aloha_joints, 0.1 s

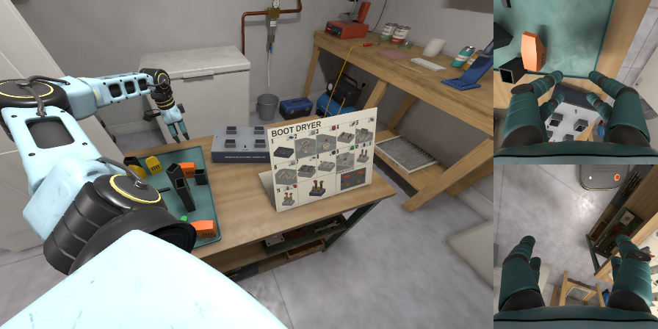R joints -11 131 25 119 -49 79 129, 382 -260 314, 0 0 -100, 0 100 0, 112, tips 19 -66 131, 19 66 131, -19 66 131, -19 -66 131. L joints 33 101 -50 78 -73 72 44, 358 633 144, 9 -4 -100, 41 91 0, 35, tips 19 26 131, 19 -26 131, -19 -25 131, -19 25 131. Torso joints 704. Base. Head 42 48. Camera 111 54 602, 49 45 -75, 67 -74 0
[0.578, 1.767, -0.865, 1.365, -1.277, 1.263, 0.762, 0.31, 0.019, 0.026, 0.131, 0.019, -0.026, 0.131, -0.019, -0.025, 0.131, -0.019, 0.025, 0.131, -0.188, 2.294, 0.443, 2.083, -0.861, 1.376, 2.248, 1.00, 0.019, -0.066, 0.131, 0.019, 0.066, 0.131, -0.019, 0.066, 0.131, -0.019, -0.066, 0.131, 0.704, 0.000, 0.000, 0.000, 0.734, 0.839]

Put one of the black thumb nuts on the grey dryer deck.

[0.570, 1.828, -0.938, 1.371, -1.205, 1.180, 0.932, 0.32, 0.019, 0.026, 0.131, 0.019, -0.026, 0.131, -0.019, -0.025, 0.131, -0.019, 0.025, 0.131, -0.188, 2.295, 0.443, 2.083, -0.861, 1.377, 2.248, 1.00, 0.019, -0.066, 0.131, 0.019, 0.066, 0.131, -0.019, 0.066, 0.131, -0.019, -0.066, 0.131, 0.704, 0.000, 0.000, 0.000, 0.734, 0.839]
